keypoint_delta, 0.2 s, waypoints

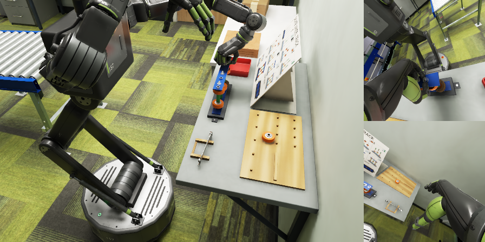R 4 318 707, 0 100 0, 96 0 -27, 96, tips 15 -12 123, 21 106 124, 4 106 125, -13 107 122, -28 104 102. L 169 657 1090, 0 100 1, 100 0 8, 3, tips 17 -33 107, 18 -59 108, 6 -43 74, -10 -40 66, -21 -39 59. Base. Camera 1599, -2 67 75, 100 3 0

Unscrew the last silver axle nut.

R500500501500500499500500499 L502500501493501507508500490t501499498i501504498m500500499r500500499l500500499 B500500500
